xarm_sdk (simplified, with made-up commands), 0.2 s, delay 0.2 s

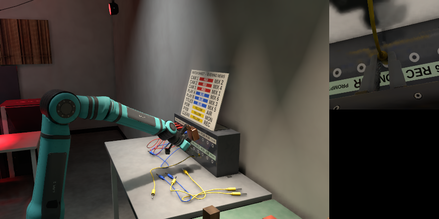R 754 360 78, 72 15 -68, -20 98 0, 13. Camera 390 -941 604, 15 97 -20, 99 -15 -1
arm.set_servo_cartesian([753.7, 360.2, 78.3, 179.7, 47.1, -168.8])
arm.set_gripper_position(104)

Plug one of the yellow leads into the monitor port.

arm.set_servo_cartesian([778.2, 365.8, 78.9, 179.7, 47.3, -168.8])
arm.set_gripper_position(0)
